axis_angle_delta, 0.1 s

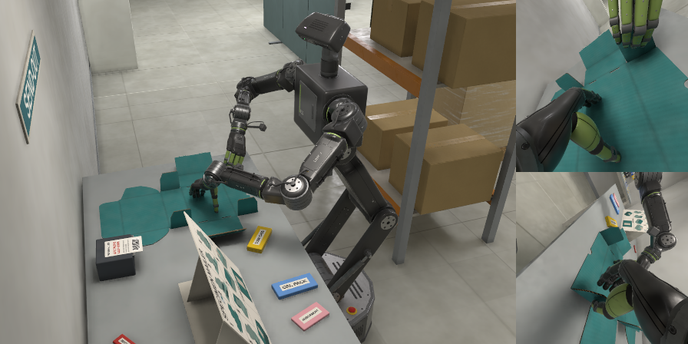R 370 -94 58, 41 -1 -91, 9 100 3, 28, tips 15 25 125, 21 68 125, 4 68 125, -12 68 122, -27 73 109. L 501 43 15, 1 -4 -100, -26 96 -4, 96, tips 16 13 122, 21 -106 124, 4 -107 125, -13 -107 121, -28 -104 102. Base. Camera 792 1600 1119, -25 -81 -53, -95 31 -1

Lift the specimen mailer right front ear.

right position: 0.1 0.0 0.0; rotation: 0.05 1.00 0.03 0.1; gripper: 1.9; thumb: 0.0 0.5 0.0; index: 0.0 -0.5 0.0; middle: 0.0 -0.5 0.0; ring: 0.0 -0.5 0.0; little: 0.0 -0.4 0.0
left position: -0.2 0.2 -1.3; rotation: -0.04 0.92 -0.39 0.5; gripper: 9.0; thumb: -0.4 -0.6 0.1; index: 0.0 0.0 0.0; middle: -0.1 0.1 0.0; ring: 0.0 0.0 0.0; little: 0.0 0.0 0.0
base: 0.0 0.0 0.0
